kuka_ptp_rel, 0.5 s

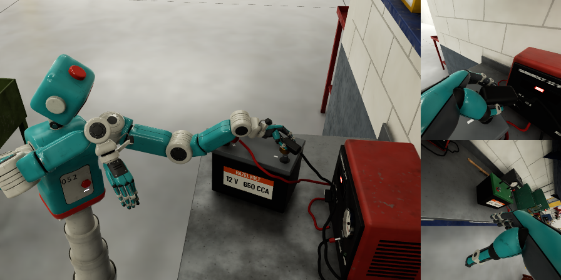R joints 125 10 -81 82 -96 97 -109, 359 32 320, 0 0 -100, 100 0 0, 63, tips 10 -8 81, 14 69 82, 3 70 83, -8 70 80, -19 69 68. L joints 70 39 19 55 -16 -63 80, 421 535 262, 82 23 -53, 27 -96 0, 24, tips 4 -12 82, 15 -45 83, 4 -47 83, -7 -28 37, -14 -27 34. Torso joints 419. Camera 1016 -254 1002, -62 50 -60, 63 78 0

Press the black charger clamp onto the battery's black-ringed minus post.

L: PTP_REL {A1 2.86, A2 1.00, A3 -0.92, A4 -5.81, A5 -0.33, A6 3.43, A7 0.05}
L: GRIP(8.6)
L: SET_thumb({thumb_x 1.0, thumb_y -0.1, thumb_z 0.4})
